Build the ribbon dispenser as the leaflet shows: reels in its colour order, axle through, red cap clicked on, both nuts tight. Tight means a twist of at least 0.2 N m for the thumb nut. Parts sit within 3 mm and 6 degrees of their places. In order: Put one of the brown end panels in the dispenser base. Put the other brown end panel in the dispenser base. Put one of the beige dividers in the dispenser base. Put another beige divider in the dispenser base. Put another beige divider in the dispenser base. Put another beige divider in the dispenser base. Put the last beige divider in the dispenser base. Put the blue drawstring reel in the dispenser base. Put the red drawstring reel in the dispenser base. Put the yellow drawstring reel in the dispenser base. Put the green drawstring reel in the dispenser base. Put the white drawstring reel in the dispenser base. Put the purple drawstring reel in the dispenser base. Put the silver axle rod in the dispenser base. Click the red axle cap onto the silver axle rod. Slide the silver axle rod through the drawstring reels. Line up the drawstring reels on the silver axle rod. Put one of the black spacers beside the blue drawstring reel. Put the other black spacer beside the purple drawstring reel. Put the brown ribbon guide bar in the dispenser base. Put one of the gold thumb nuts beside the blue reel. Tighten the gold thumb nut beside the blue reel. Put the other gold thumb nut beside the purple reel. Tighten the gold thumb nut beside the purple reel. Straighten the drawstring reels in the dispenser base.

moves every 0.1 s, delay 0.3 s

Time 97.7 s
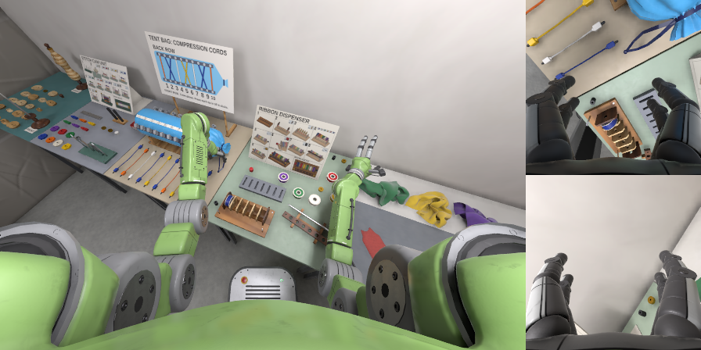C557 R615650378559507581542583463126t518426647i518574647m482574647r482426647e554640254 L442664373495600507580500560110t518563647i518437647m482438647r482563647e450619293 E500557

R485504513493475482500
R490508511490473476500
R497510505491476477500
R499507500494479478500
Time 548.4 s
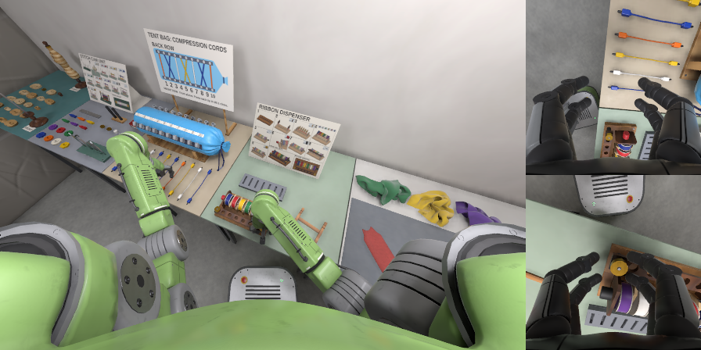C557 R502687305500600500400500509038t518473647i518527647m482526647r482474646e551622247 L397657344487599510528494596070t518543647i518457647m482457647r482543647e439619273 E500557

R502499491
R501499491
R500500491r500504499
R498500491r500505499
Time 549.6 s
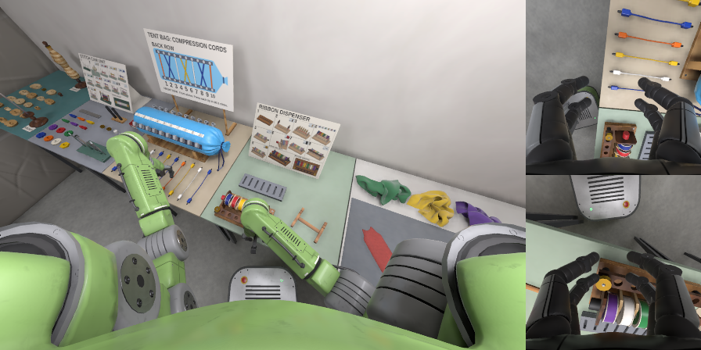C557 R497687297500600500400500509038t518473647i518527647m482526647r482472647e553621244 L397657344487599510528494596070t518543647i518457647m482457647r482543647e439619273 E500557

R522500497r500496501
R515500502r500496501
R506501506
R499500507
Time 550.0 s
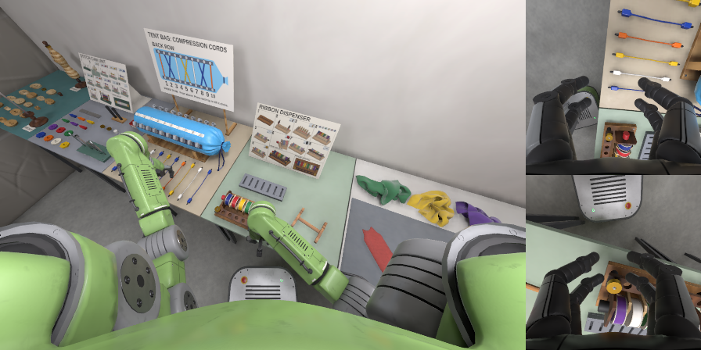C557 R504687295500600500400500509038t518473647i518527647m482527647r482476646e558620239 L397657344488599510528494596070t518543647i518457647m482457647r482543647e439619273 E500557

R496499507
R496499509
R498499509
R500499509
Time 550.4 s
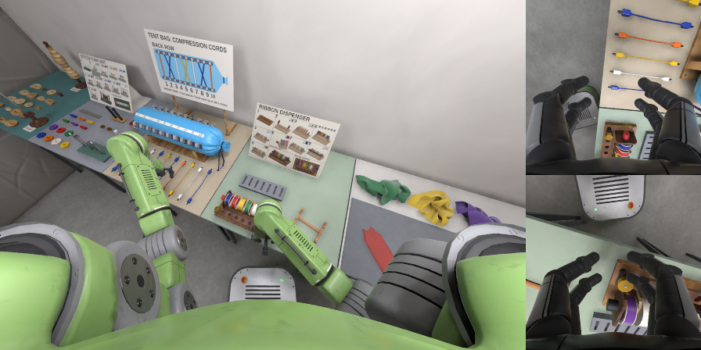C557 R506687297500600500400500508038t518473647i518527647m482528647r482473647e557621241 L397657344487599510528494596070t518543647i518457647m482457647r482543647e439619273 E500557

R502499508m500496499
R503499507
R504500507m500494499
R503500508m500493498
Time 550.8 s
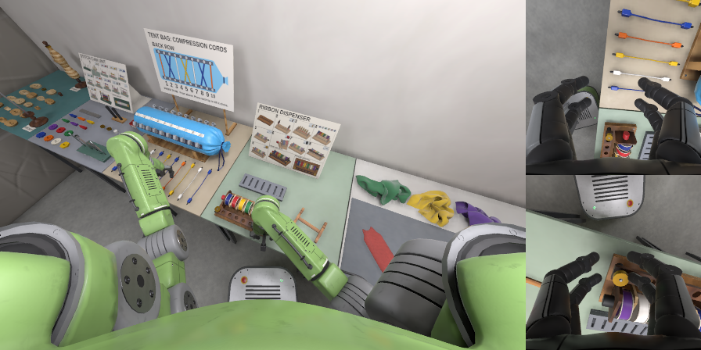C557 R505687300500600499400500508038t518473647i518527647m482530647r482473647e555621242 L398657344487599510528494596070t518543647i518457647m482457647r482543647e439619273 E500557

R499500508
R489500505m500493498
R480499502m500499500
R483499497m500502501
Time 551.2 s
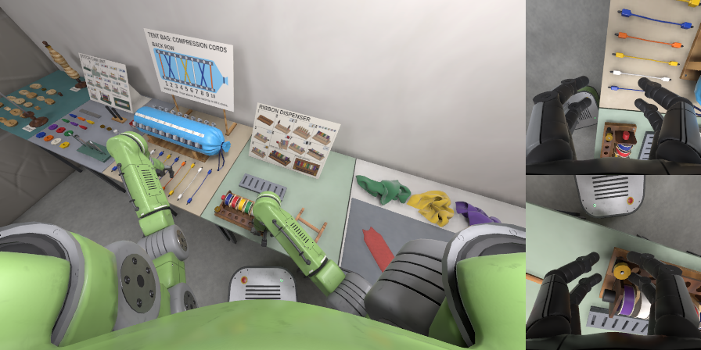C557 R505687304500600500400500509038t518473647i518527647m482528646r482473647e553621244 L398657344487599510528494596070t518543647i518457647m482457647r482543647e439619273 E500557

R491499493m500503501
R498499491
R501499491
R502499491r500503499
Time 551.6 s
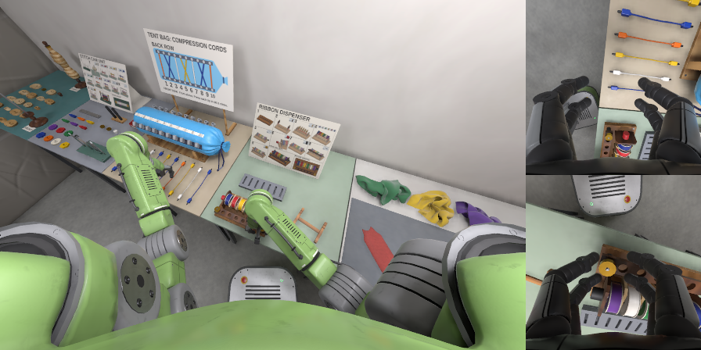C557 R499687305500600500400500509038t518473647i518527647m482524646r482473647e550621247 L397657344487599510528494596070t518543647i518457647m482457647r482543647e439619272 E500557

R501499491r500504499
R499499492
R497499492r500505499
R494499492r500506499
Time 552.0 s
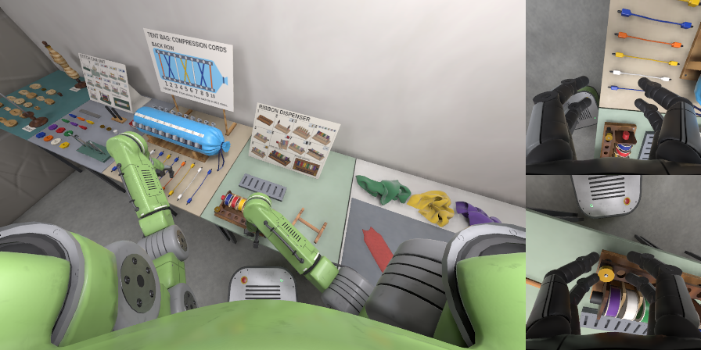C557 R499687302500600500400500509038t518473647i518527647m482526646r482470647e552621246 L397657344487599510528494596070t518543647i518457647m482457647r482543647e439619272 E500557

R492499492
R494499491r500508498
R499500491
R508500493r500508498
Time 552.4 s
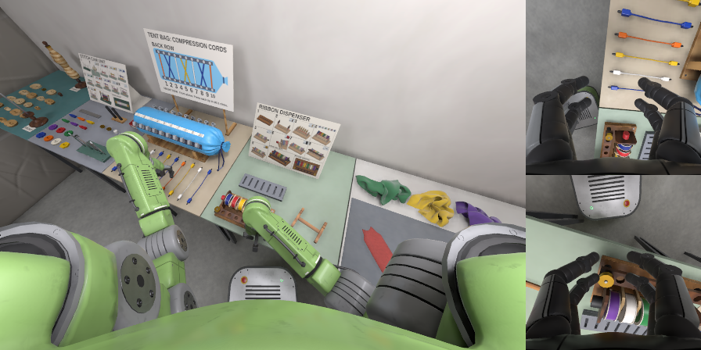C557 R498687299500600500400500509038t518473647i518527647m482526646r482469647e553621245 L397657344487599510528494596070t518543647i518457647m482457647r482543647e439619273 E500557

R518501495r500501500
R523500497r500497501
R523500498
R515500503r500497501
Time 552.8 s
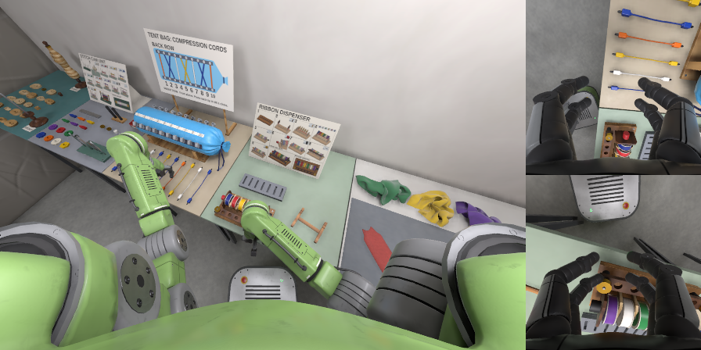C557 R499687295500600500400500509038t518473647i518527647m482526646r482477645e556620242 L398657344487599510528494596070t518543647i518457647m482457647r482543647e439619273 E500557

R505500507
R499499508
R496499508
R496499509m500499500
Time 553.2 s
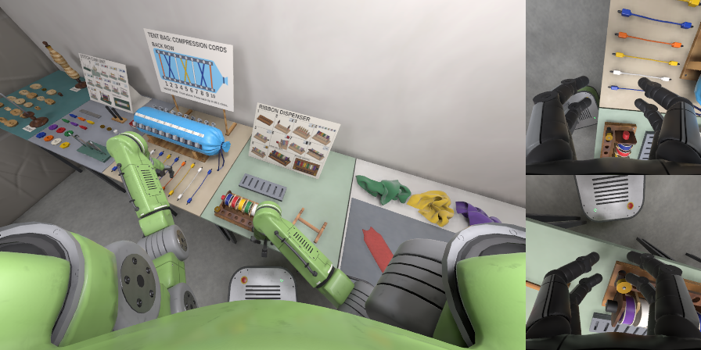C557 R506687296499600500400500509038t518473647i518527647m482527646r482474647e557620240 L397657344487599510528494596070t518543647i518457647m482457647r482543647e439619273 E500557

R497500508m500498500
R495500507
R492500505m500497500
R494500502
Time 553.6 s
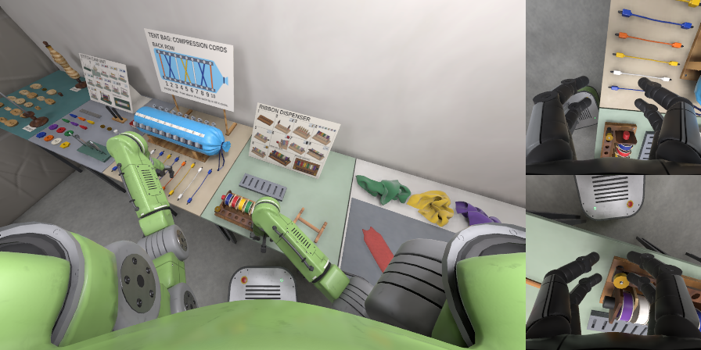C557 R505687299500600500400500508038t518473647i518527647m482529647r482474647e555620242 L398657344487599510528494596070t518543647i518457647m482457647r482543647e440619273 E500557

Rm500499500
hold
hold
R501500499500496500500t500498500i500502500m500503500r500497500
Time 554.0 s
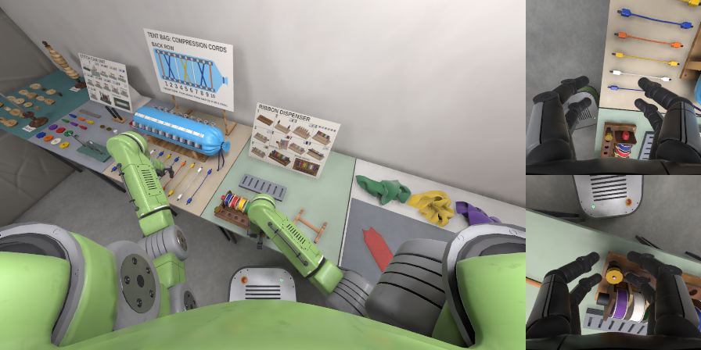C557 R502687301500600500400500509038t518473647i518527647m482527647r482474647e553621244 L397657344487599510528494596070t518543647i518457647m482457647r482543647e439619272 E500557

R501500499500491500500t500497500i500503500
R502499499500486500500m500503500r500497500e501504499
R503499499500484500500
R503499499500483500500
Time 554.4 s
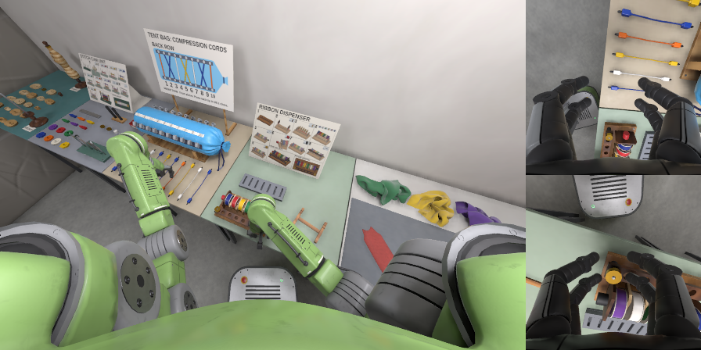C557 R502687301500600500400500505040t518472647i518528647m482528647r482472647e553621244 L397657344487599510528494596070t518543647i518457647m482457647r482543647e439619273 E500557

R503500499500483500500
R503501499500486500500
R503501499500489500500
R502500499500494500500
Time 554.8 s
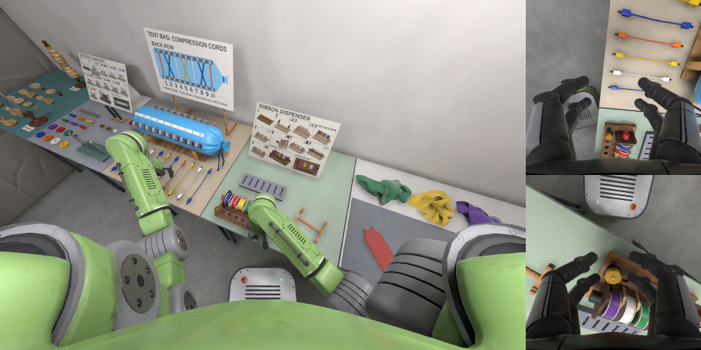C557 R503686301500600500402500481044t518470647i518530647m482530647r482470647e554622243 L397656344487599510528494596070t518543647i518457647m482457647r482543647e439619273 E500557

hold
hold
Rt500503500i500497500m500497500r500503500
Rt500505500i500495500m500494500r500505500
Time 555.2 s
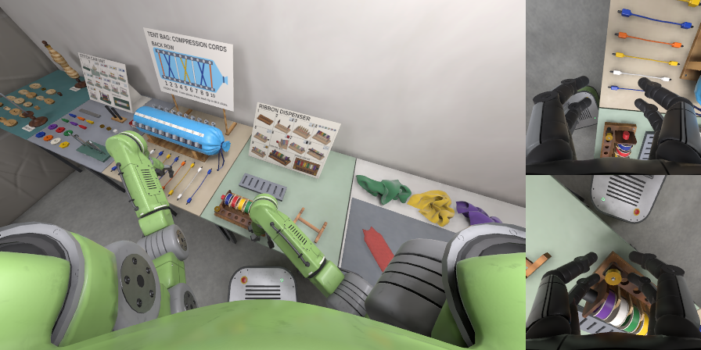C557 R503687301500600500405500468044t518470647i518530647m482530647r482470647e554622243 L397656344487599510528494596070t518543647i518457647m482457647r482543647e439619273 E500557

Rt500505500i500495500r500505500
Rt500505500i500495500m500494500r500505500
Rt500505500i500495500m500494500r500505500
Rt500505500i500495500m500494500r500505500
Rt500505500i500495500m500494500r500505500
Rt500505500i500495500m500494500r500505500
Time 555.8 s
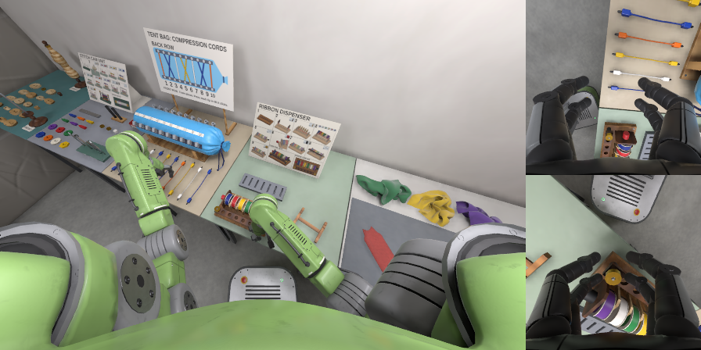C557 R503687301500600500405500468032t518476647i518524647m482523647r482476647e554622243 L397656344487599510528494596070t518543647i518457647m482457647r482543647e439619273 E500557

Rt500505500i500495500m500499500r500502500
Rt500505500i500495500r500500499
Rt500505500i500495500m500500499r500500499
Rt500505500i500495500
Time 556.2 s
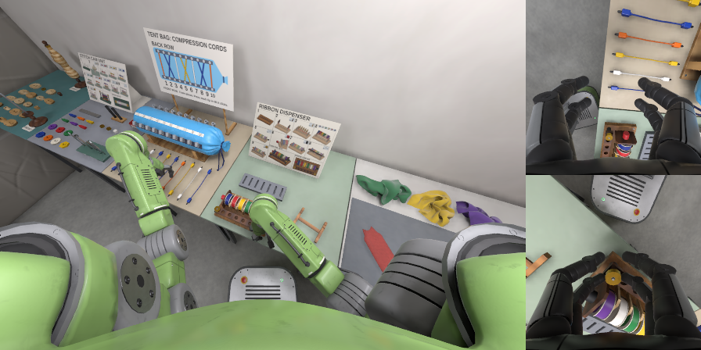C557 R503687301500600500405500468021t518482647i518519647m482519647r482480647e554622243 L397656344487599510528494596070t518543647i518457647m482457647r482543647e439619273 E500557

Rt500505500i500495500
Rt500505500i500495500
Rt500505500i500495500
Rt500505500i500495500
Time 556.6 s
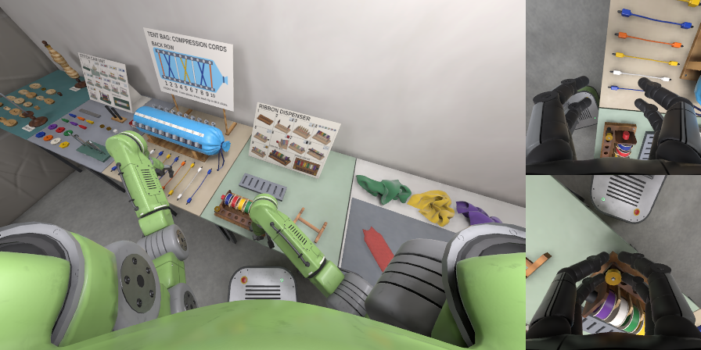C557 R503687301500600500405500468008t518489647i518513647m482519647r482479646e554622243 L397656344487599510528494596070t518543647i518457647m482457647r482543647e439619273 E500557

Ri500495500
Rt500506497i500490495m500489496r500510497
Rt500516490i500476485m500474488r500525489
Rt500525483i500464474m500461478r500538479
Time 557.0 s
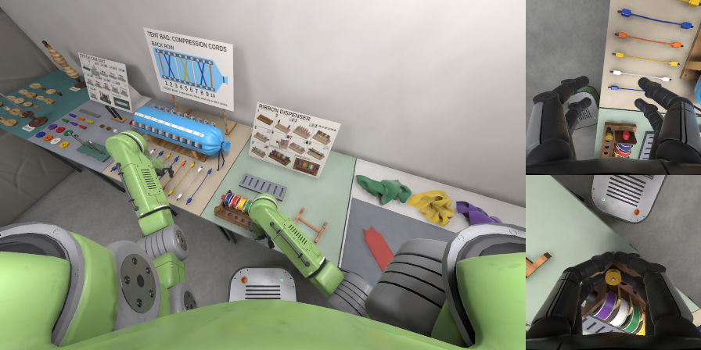C557 R503687301500600500405500468000t518494647i518508647m482520647r482479646e554622243 L397656344487599510528494596070t518543647i518457647m482457647r482543647e439619273 E500557

Rt500527480i500462470m500459474r500541475
Rt500526482i500462472r500540476
Ri500462471
hold
hold
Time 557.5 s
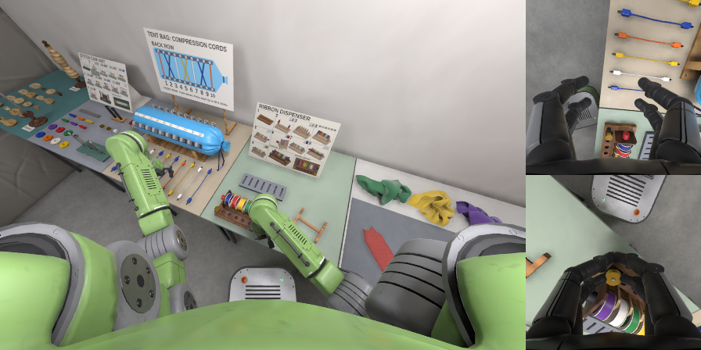C557 R503687301500600499405500468000t518497645i518506645m482517646r482482645e554622243 L397656344487599510528494596070t518543647i518457647m482457647r482543647e439619273 E500557

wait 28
R500498499501505501500
R499498499501510501500
R498498499500514500500
R498498499500518500500
R497498499500519500500
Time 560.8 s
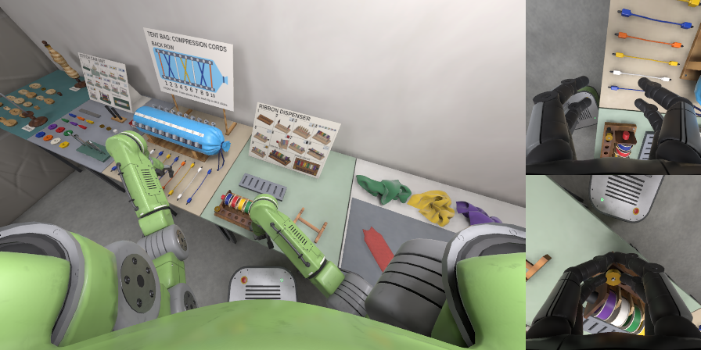C557 R503687301500600500403500475000t518497645i518506645m482517646r482482645e554622243 L397656344487599510528494596070t518543647i518457647m482457647r482543647e439619273 E500557

R497498499501519500500
R497498499501519500500
R498498500500519500500m500460475
R498498500500519500500
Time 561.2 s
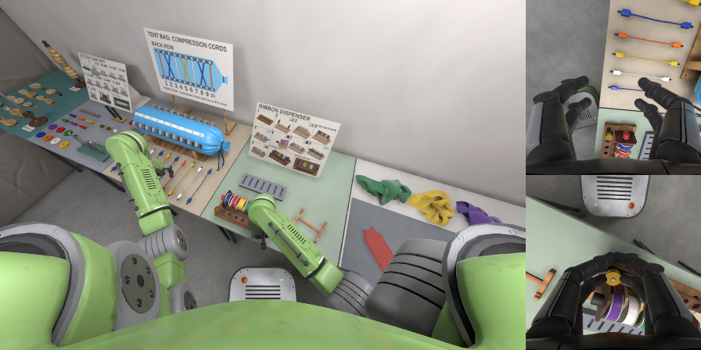C557 R502687301500600499400500498000t518497645i518506645m482517646r482482645e554621244 L397656344487599510528494596070t518543647i518457647m482457647r482543647e439619273 E500557

R498498500501520500500
R498499500501519500500
R498498500500519500500
R498498500500519501500
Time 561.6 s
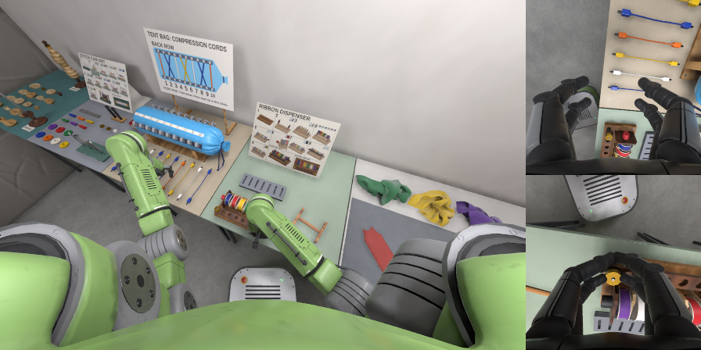C557 R501687301500600500405500531000t518497645i518506645m482517646r482482645e553620245 L397656344487599510528494596070t518543647i518457647m482457647r482543647e439619273 E500557

R498499500500519500500
R499498500501519500500
R499498500501519500500
R499498500500517500500
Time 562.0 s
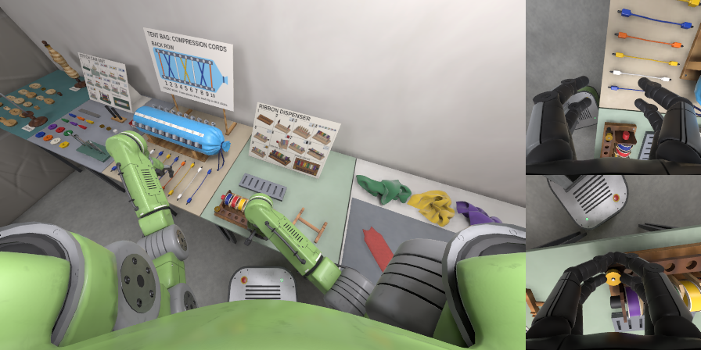C557 R499687301500600499417500556000t518497645i518506645m482517646r482482645e552619245 L397656344487599510528494596070t518543647i518457647m482457647r482543647e439619273 E500557

R500498500500513500500
R501499499500507500500
hold
hold
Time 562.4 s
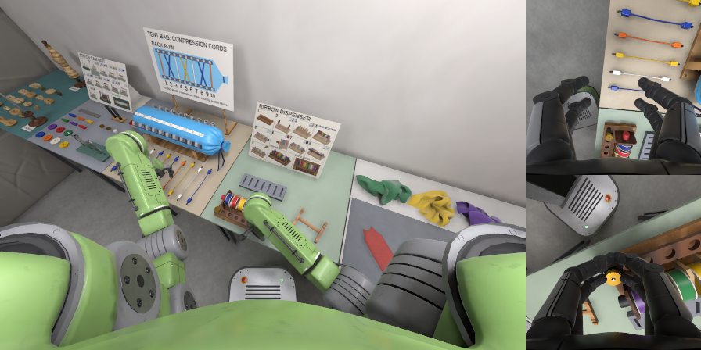C557 R499687302500600499433500574000t518497645i518506645m482517646r482482645e551618246 L397656344487599510528494596070t518543647i518457647m482457647r482543647e439619272 E500557

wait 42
Rt500519487i500470479m500466481r500533482
Rt500497497i500494494m500487494r500512494
Rt500476501i500520500m500510500r500491500
Rt500477502i500528502m500516501r500485501
R501499499t500477503m500517501r500482502
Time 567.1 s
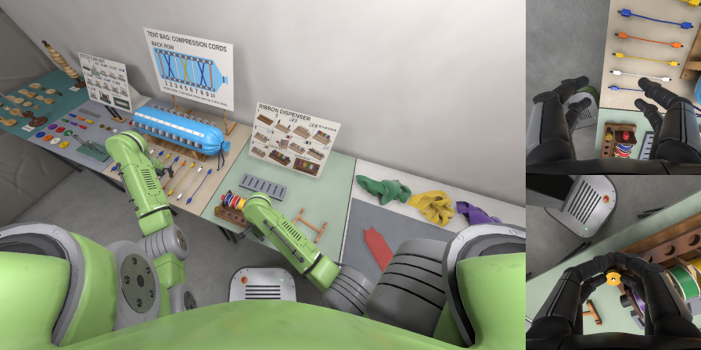C557 R499687302500600499434500575000t518495645i518505645m482517646r482482646e551618246 L397656344487599510528494596070t518543647i518457647m482457647r482543647e439619272 E500557

Rt500488501m500512501r500489501
Rm500504500r500496500
hold
Rm500499500r500501500
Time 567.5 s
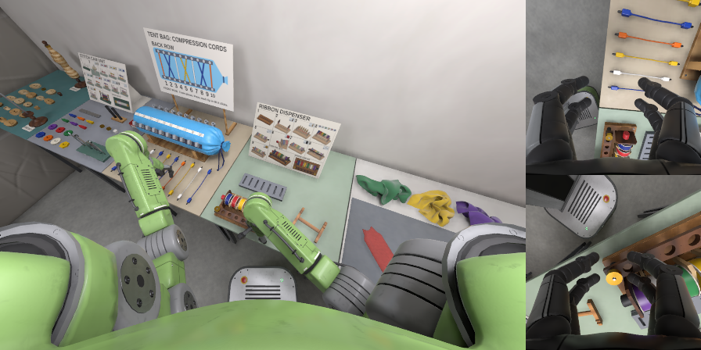C557 R499687302500600499434500575046t518469647i518531647m482533647r482466647e551618246 L397656344487599510528494596070t518543647i518457647m482457647r482543647e439619273 E500557

R501499499m500499500
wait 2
R501499498500495500500
R502498498500490500500
R502498498501485500500
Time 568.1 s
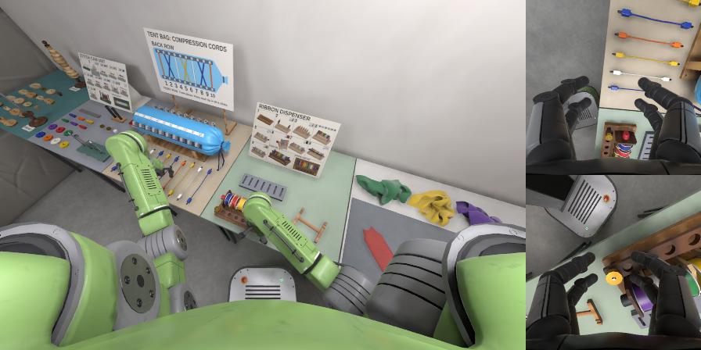C557 R499687302500600499434500575050t518467647i518533647m482534647r482467646e551618246 L397656344487599510528494596070t518543647i518457647m482457647r482543647e439619273 E500557

R503499497500482500500
R503499497500481500500
R503500498500481500500
R503500498500481500500
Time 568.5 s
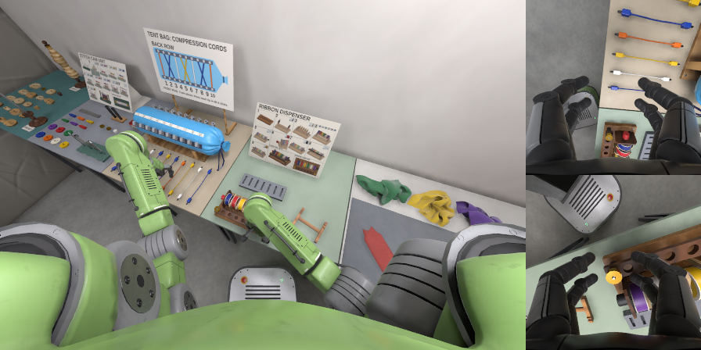C557 R499686302500600500423500563050t518467647i518533647m482533647r482467646e552618246 L397656344487599510528494596070t518543647i518457647m482457647r482543647e439619273 E500557

R503499498500481500500
R503500498500481500500
R503500498500481500500
R503499499500481500500
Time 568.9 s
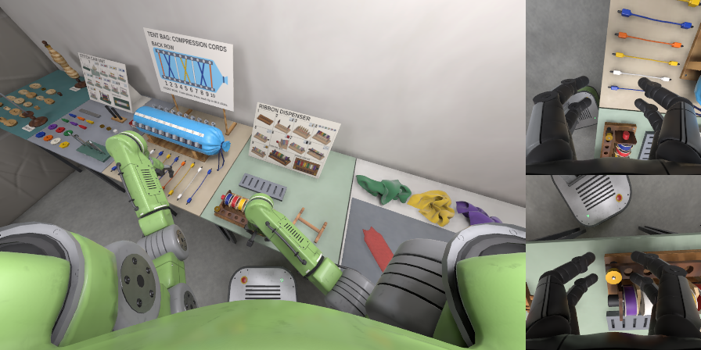C557 R500686301500600500406500535050t518467647i518533647m482533647r482467646e553619245 L397656344487599510528494596070t518543647i518457647m482457647r482543647e439619273 E500557

R504500499500481500500
R504500499500481500500
R504500499500482500500
R503501500500484500500
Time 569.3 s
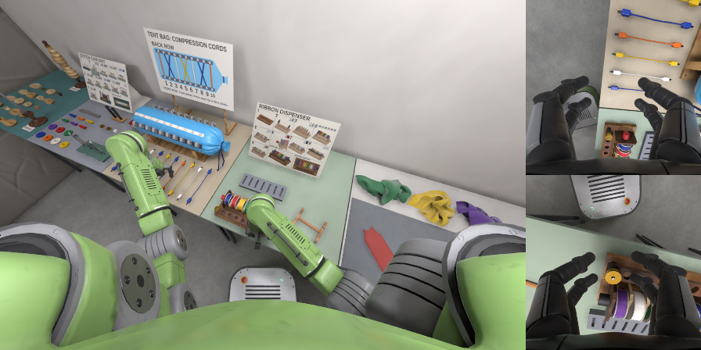C557 R501686301500600500401500510050t518467647i518533647m482533647r482467646e553620244 L397656344487599510528494596070t518543647i518457647m482457647r482543647e439619273 E500557

R502501500500488500500
R501500500500493500500
R501500499
Re501504498
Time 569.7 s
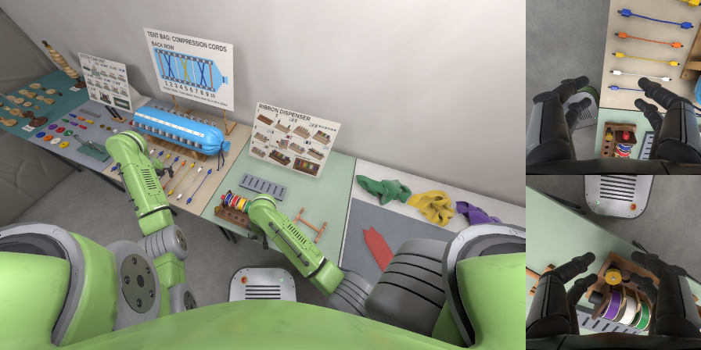C557 R503687301500600500401500485050t518467647i518533647m482533647r482467646e554621244 L397656344487599510528494596070t518543647i518457647m482457647r482543647e439619273 E500557

Rt500503500i500497500m500497500r500503500
Rt500505500i500495500m500495500r500505500
Rt500505500m500495500
Rt500505500i500495500m500495500r500505500
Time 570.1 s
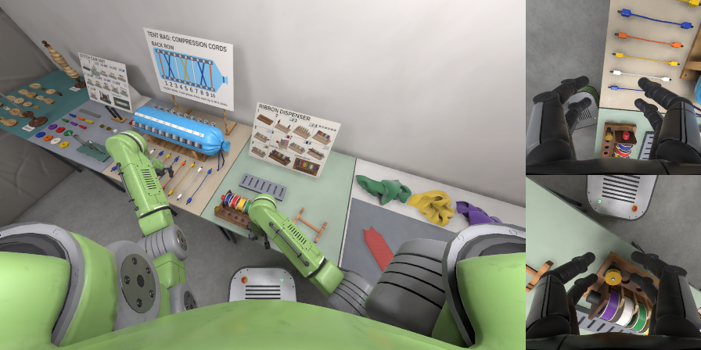C557 R503687301500600500402500481049t518467647i518533647m482533647r482467646e554621243 L397656344487599510528494596070t518543647i518457647m482457647r482543647e439619273 E500557

Rt500505500i500495500m500495500r500505500
Rt500505500i500495500m500495500r500505500
Rt500505500i500495500m500495500r500505500
Rt500505500i500495500m500495500r500505500
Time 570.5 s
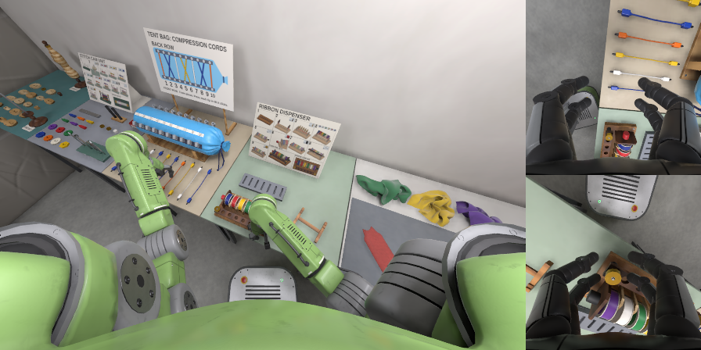C557 R503687301500600500402500481037t518474647i518527647m482527647r482473647e554621243 L397656344487599510528494596070t518543647i518457647m482457647r482543647e439619273 E500557

Rt500505500i500495500m500495500r500505500
Rt500505500i500495500m500495500r500505500
Rt500505500i500495500m500495500r500505500
Rt500505500i500495500m500495500r500500499
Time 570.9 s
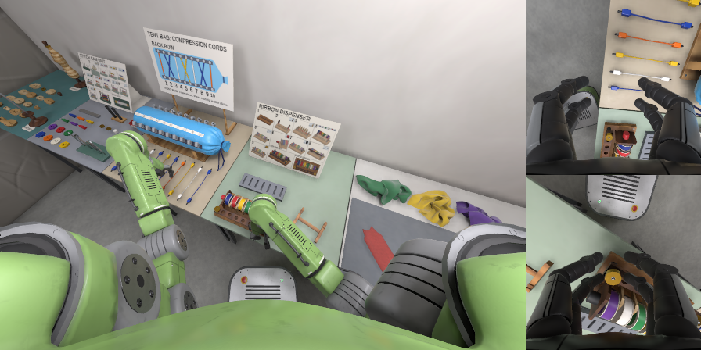C557 R503687301500600500402500481026t518479647i518522647m482522647r482478646e554621243 L397656344487599510528494596070t518543647i518457647m482457647r482543647e439619273 E500557

Rt500505500i500495500m500499500r500499500
Rt500505500i500495500
Rt500505500i500495500
Rt500505500i500495500
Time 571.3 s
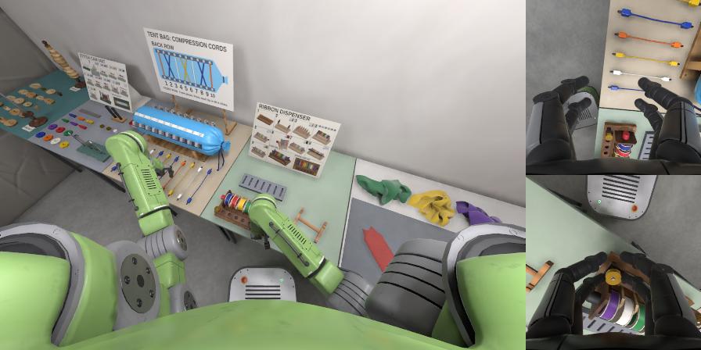C557 R503687301500600500402500481013t518486647i518515647m482519647r482479647e554621243 L397656344487599510528494596070t518543647i518457647m482457647r482543647e439619273 E500557

Rt500505500i500495500
Rt500505500i500495500
Ri500495500
Rt500503498i500495497m500493497r500506498
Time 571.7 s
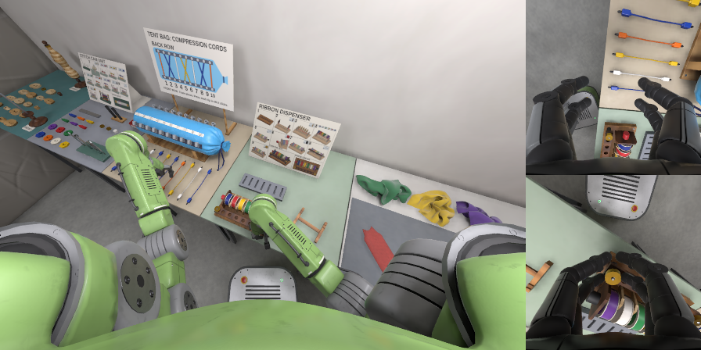C557 R503687301500600500402500481001t518492647i518510647m482519647r482479647e554621243 L397656344487599510528494596070t518543647i518457647m482457647r482543647e439619273 E500557

Rt500512493i500482490m500479491r500520492
Rt500522486i500469479m500466482r500534483
Rt500527481i500462471m500458474r500542475
hold
Rm500459474
hold
Rt500525483
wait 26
R500499499501503500500
R500499499501507500500
R499498499500510500500
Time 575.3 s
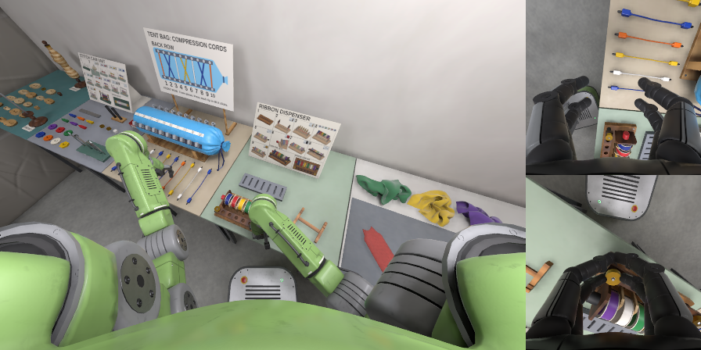C557 R503687301500600499402500481000t518497645i518506645m482516646r482482646e554621243 L397656344487599510528494596070t518543647i518457647m482457647r482543647e439619273 E500557

R499499499500512500500
R499499499500513501500
R499499499500514501500
R499499499500514500500
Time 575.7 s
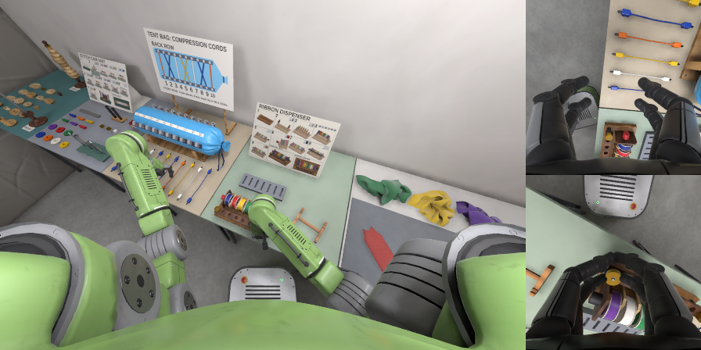C557 R502687301501600499400500492000t518497645i518506645m482516646r482482646e554621244 L397656344487599510528494596070t518543647i518457647m482457647r482543647e439619273 E500557

R499498499501514500500
R499498499501514500500
R499498499500513500500
R499498499500512500500
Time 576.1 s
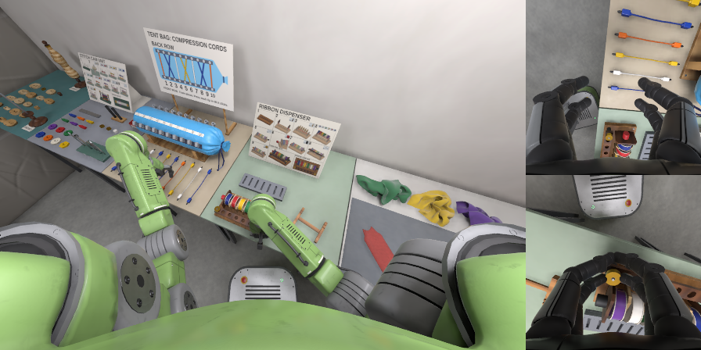C557 R501687301500600499401500512000t518497645i518506645m482516646r482482646e553620244 L397656344487599510528494596070t518543647i518457647m482457647r482543647e439619273 E500557

R500498499500510500500
hold
R501498499
hold
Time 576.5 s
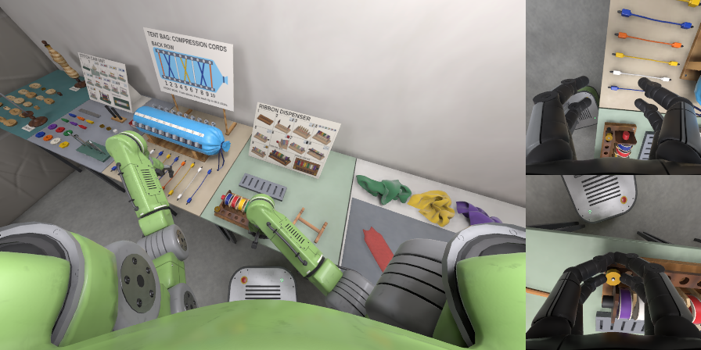C557 R501687301500600499404500528000t518497645i518506645m482516646r482482646e553620244 L397656344487599510528494596070t518543647i518457647m482457647r482543647e439619272 E500557

hold
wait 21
R501498499501504500500
R500498499501507500500
R500498499500510500500
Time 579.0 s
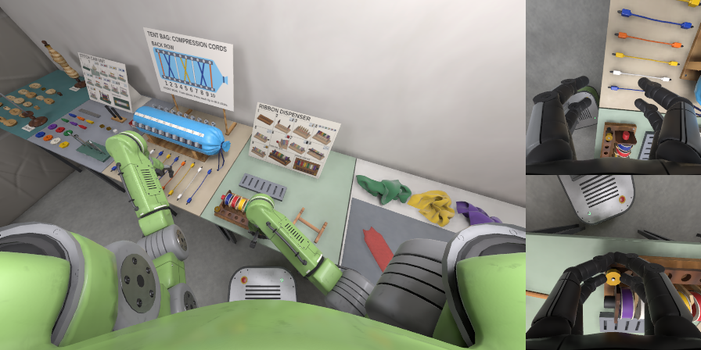C557 R501687301500600499405500532000t518497645i518506645m482516646r482482646e553619244 L397656344487599510528494596070t518543647i518457647m482457647r482543647e439619273 E500557

R499498500500511500500
R499498500501512500500
R500498500501512500500
R500499500500512500500
